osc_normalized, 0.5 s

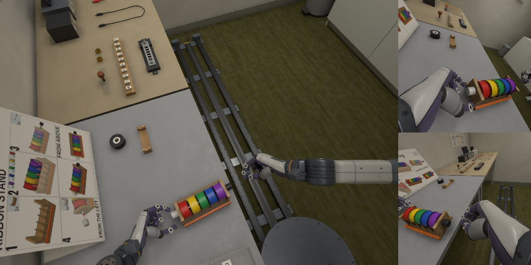R 419 137 62, 8 70 -71, 99 -12 0, 0, tips 15 57 114, 22 50 119, 5 46 113, -10 40 66, -21 39 59. L 458 412 46, -23 -78 -59, -97 16 17, 28, tips 15 -17 124, 15 -77 125, 7 -43 74, -10 -40 66, -22 -39 59. Base. Camera 300 373 814, 41 -24 -88, -56 -82 -4

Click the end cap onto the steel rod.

[-0.089, -0.183, 0.429, 0.000, 0.000, 0.000, 0.24, 0.000, 0.000, 0.000, 0.000, 0.000, 0.000, 0.000, 0.000, 0.000, 0.000, 0.000, 0.000, 0.000, 0.000, 0.000, -0.053, 0.115, 0.500, 0.000, 0.000, 0.000, 0.42, 0.000, 0.000, 0.000, 0.000, 0.000, 0.000, 0.000, 0.000, 0.000, 0.000, 0.000, 0.000, 0.000, 0.000, 0.000, 0.000, 0.000, 0.000]
